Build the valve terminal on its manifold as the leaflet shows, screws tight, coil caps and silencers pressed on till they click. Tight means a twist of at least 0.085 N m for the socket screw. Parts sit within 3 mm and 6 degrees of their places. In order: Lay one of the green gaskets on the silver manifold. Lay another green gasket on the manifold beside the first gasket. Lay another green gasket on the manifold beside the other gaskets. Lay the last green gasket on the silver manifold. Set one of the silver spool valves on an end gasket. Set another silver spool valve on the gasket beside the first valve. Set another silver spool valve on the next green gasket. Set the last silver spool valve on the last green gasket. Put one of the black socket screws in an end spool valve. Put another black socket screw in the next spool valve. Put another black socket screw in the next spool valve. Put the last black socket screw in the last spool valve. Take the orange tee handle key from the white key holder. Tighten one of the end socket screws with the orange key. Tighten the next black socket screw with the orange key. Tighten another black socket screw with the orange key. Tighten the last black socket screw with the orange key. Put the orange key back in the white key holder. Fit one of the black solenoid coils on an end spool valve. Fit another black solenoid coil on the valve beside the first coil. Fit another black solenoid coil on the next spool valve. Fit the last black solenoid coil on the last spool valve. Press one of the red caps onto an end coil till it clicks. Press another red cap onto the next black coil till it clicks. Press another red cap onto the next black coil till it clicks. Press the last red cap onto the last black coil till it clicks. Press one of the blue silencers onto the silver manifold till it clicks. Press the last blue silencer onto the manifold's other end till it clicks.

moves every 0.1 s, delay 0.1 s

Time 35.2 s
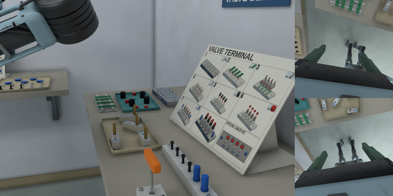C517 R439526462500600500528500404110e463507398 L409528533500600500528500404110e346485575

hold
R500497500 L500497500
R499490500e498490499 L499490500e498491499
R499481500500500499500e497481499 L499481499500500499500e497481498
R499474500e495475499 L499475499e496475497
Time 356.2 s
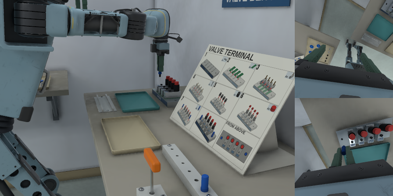C517 R517576592499600500525500403014e487519521 L424507621500600500544500410110e352459648

R502523500
R501511499
hold
hold
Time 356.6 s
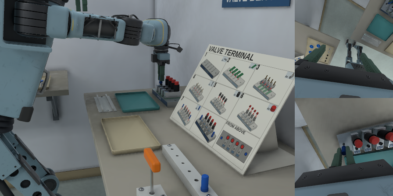C517 R518586593500600500525500403014e484524523 L424507621500600500544500410110e352460648

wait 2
R501504500
R502507500499500500500
R501507500
R500506501
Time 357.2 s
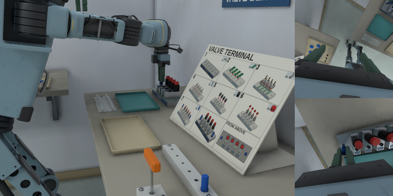C517 R518587593500600500525500403014e483524524 L424507621500600500544500410110e352460648

R500506501
R500506501
hold
R500501500
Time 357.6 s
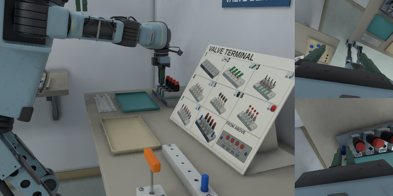C517 R518590593500600500525500403014e482526526 L424507621500600500544500410110e352460648

hold
hold
R500504500
R500508500
R500509500
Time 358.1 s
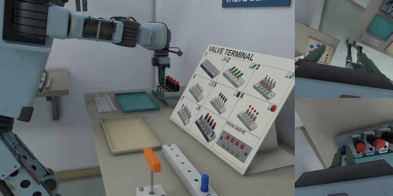C517 R518590593500600500525500403014e482526526 L424507621500600500544500410110e352459648

R500506500
hold
R500503500
hold
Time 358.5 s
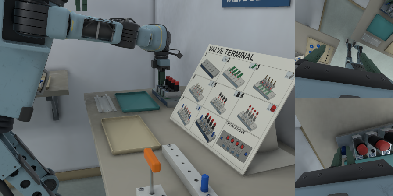C517 R518592593500600500526500403014e481527527 L424507621500600500544500410110e352459648

hold
R500500500
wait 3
R500500500500500500514
R500500500500500500512
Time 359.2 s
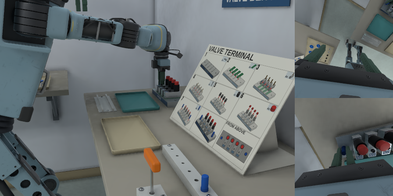C517 R518592593500600500526500403014e481527526 L424507621500600500544500410110e352460648

hold
hold
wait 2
R500484500
R500466499
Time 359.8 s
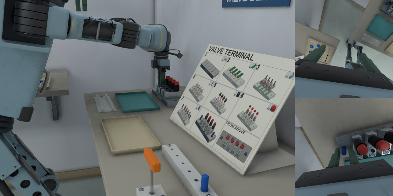C517 R518592593500600500526500403026e481527526 L424507621500600500544500410110e352460648

R500450496500501500500
R498447492
R496463481500502501500
R493485471500503501500
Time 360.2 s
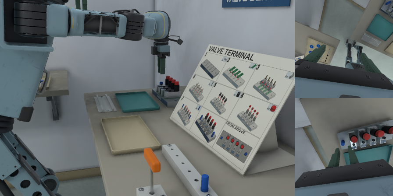C517 R518574592500600500525500403026e487518521 L424507621500600500544500410110e352460648

R491497465500504501500
R489499459500505500500
R486500451500505500500
R483501444500506501505
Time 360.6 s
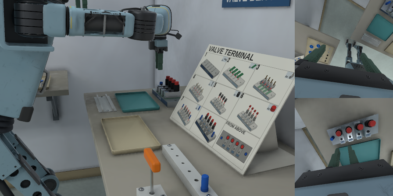C517 R514569577501600500519500402026e498518502 L424507621500600500544500410110e352460649

R482502440499506501500
R483503438499507501500
R486503438500507501497
R489504438500507501500
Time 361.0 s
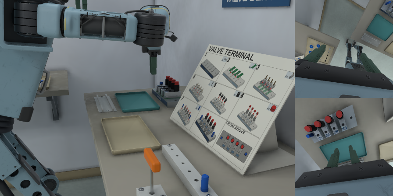C517 R507570553501600500510500401031e503520476 L424507621500600500544500410110e352460649

R493504439499507501500
R497503439499507501500
R500502438500507501500
R504502438500506501500
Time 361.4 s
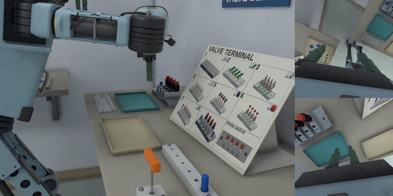C517 R503571526501600500500500400028e500521449 L424507621500600500544500410110e352460649

R509501438499506501500
R512501439499507501500
R514501440500507500500
R514501440500506500500
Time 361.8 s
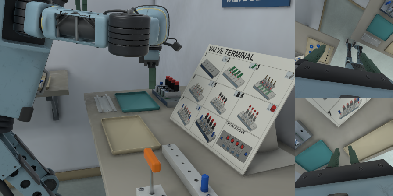C517 R506571500500600500490500400028e489519425 L424507621500600500544500410110e352460649

R513502438499506500500
R513503438499507500500
R512503439500507500500
R512502439500506500500
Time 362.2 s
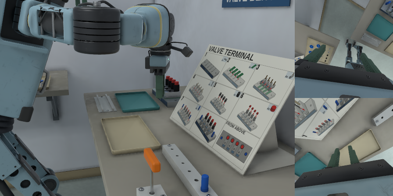C517 R512572473500600500481500402028e473515407 L424507621500600500544500410110e352460649

R513502438499506500500
R514501439499507500500
R514501439500507500500
R514501440500507500500e479495489
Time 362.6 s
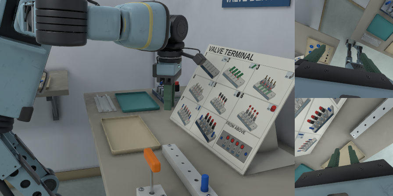C517 R517573447500600500471500404028e459511397 L424507621500600500544500410110e352460649

R513502440500506500500e483499492
R513502441499506499500
R513502440499507500500
R513502440499507500500
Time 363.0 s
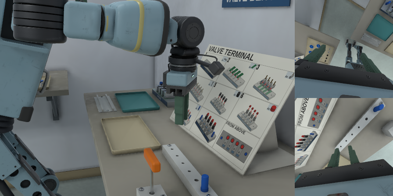C517 R523573421500600500462500407028e451509394 L424507621500600500544500410110e352459648

R514501440500506500500
R513505442500506500500
R512513447499506500500
R509519459499505499500
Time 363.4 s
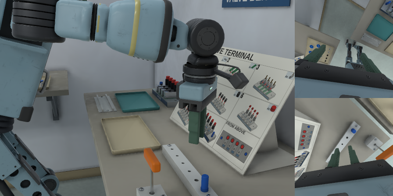C517 R528574395499600501453501412028e452509394 L424507621500600500544500410110e352459648

R505523479
R502520493
R501511499499500500500
hold
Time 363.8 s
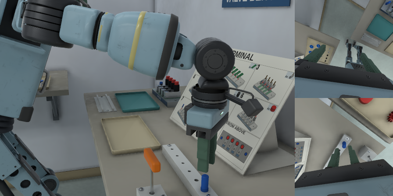C517 R530583384500600501450501414028e456511396 L424507621500600500544500410110e352460648

hold
hold
hold
R500508501
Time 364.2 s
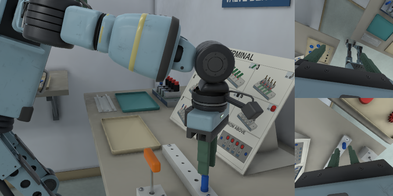C517 R530584384500600500449500414028e456511396 L424507621500600500544500410110e352459648

R500516501
R500519500
R500517500
R499511500
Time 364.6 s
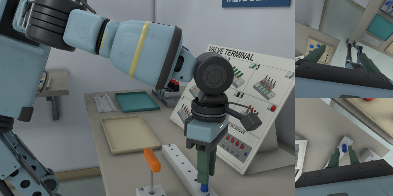C517 R531590384500600500449500414028e458512397 L424507621500600500544500410110e352459648

R499505500
R500502500
hold
R500500500
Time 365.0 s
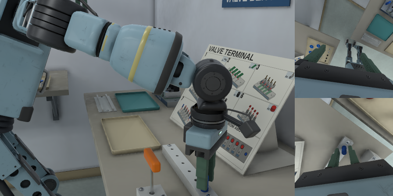C517 R530592384500600500449500414028e458512397 L424507621500600500544500410110e352459648

R500500500500500500480
hold
R500500500
hold
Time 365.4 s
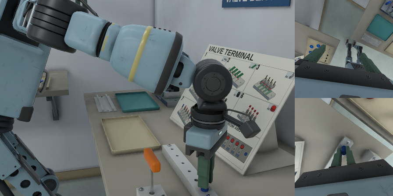C517 R530592384500600500449500414014e458512397 L424507621500600500544500410110e352459648

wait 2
R500483500
R500465502
R498452509
R496450518500499501500e486497493
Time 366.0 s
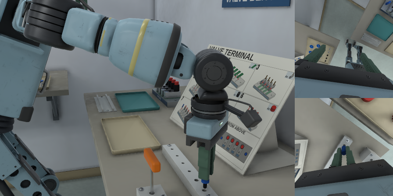C517 R530585384500600500449500414014e456511396 L424507621500600500544500410110e352459648

R492460533500496501500e485499494
R489475549500493500500e488497495
R486489559500492501500
R486496562501492501500
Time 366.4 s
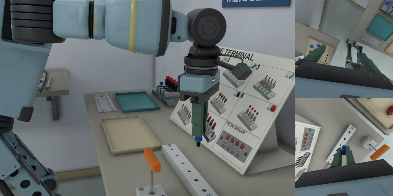C517 R527568398501600499454500411014e450509393 L424507621500600500544500410110e352459648

R487500562501492500500
R487501561501492500500
R487501561501492501500
R487501561501492501500
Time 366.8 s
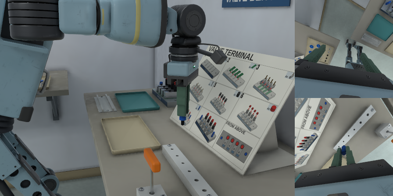C517 R522567423501600499465500406014e450508394 L424507621500600500544500410110e352459648

R487500562501492501500
R487500561500492501500
R488501560500492500500
R488502560501492500500
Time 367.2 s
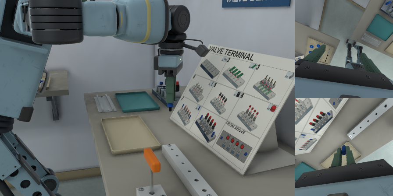C517 R516567450500600499476499403014e460511398 L424507621500600500544500410110e352459648

R487501560501492500500
R488500560500492500500e536508528
R488498561500493500500e538506534
R487497562501493500500e538506540
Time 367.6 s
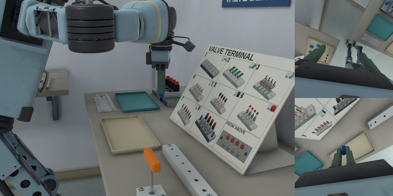C517 R511567475500600500488500401014e474515408 L424507621500600500544500410110e352459648

R486500561500492501500
R486502561500492500500
R489502561501492500500
R493502561501492500500
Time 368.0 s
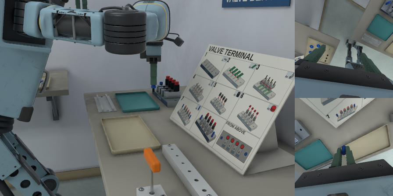C517 R506567502500600499499499400014e491518427 L424507621500600500544500410110e352460648

R504501561500492500500
R517501559500491500500e518500558
R532500552501490500500e512496552
R543501543501491499500
